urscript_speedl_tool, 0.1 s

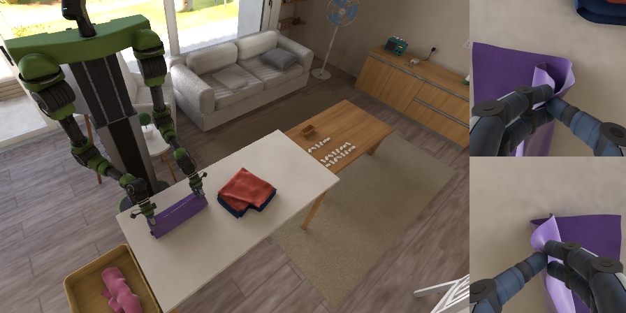R -373 1260 621, 10 98 -16, -57 19 80, 0, tips 0 -10 145, 12 5 147, -12 5 147. L -144 1266 811, 13 98 -13, 69 -19 -70, 0, tips 0 7 143, 12 -4 146, -12 1 145. Base. Camera 2140, 4 75 66, 100 -5 0

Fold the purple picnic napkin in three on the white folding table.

speedl(in_tool([-0.005, 0.028, 0.030, 0.05, -0.06, 0.01]), a=5) # right
rq_move(255) # right
set_thumb([0.000, 0.000, 0.000]) # right
set_index([0.000, 0.000, 0.000]) # right
set_middle([0.000, 0.000, 0.000]) # right
speedl(in_tool([-0.002, -0.028, 0.027, -0.17, 0.00, 0.00]), a=5) # left
rq_move(255) # left
set_thumb([0.000, 0.000, 0.000]) # left
set_index([0.000, 0.000, 0.000]) # left
set_middle([0.000, 0.000, 0.000]) # left
set_base([0.000, 0.000, 0.00])
